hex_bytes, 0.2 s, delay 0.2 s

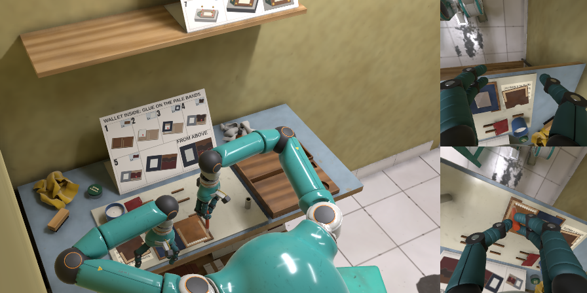R 14 1384 1161, 0 100 0, -61 0 -80, 2, tips 0 -10 145, 12 9 146, -12 10 146. L -148 1412 982, -17 98 -9, -91 -20 -37, 89, tips 0 54 145, 12 -52 147, -12 -52 147. Base. Camera 1524, 3 68 73, 100 -4 0

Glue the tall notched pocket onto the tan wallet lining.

7F07FE826800800800FFF80080080080080080080080080080080080080080080049F800800800800800800800800800800800800
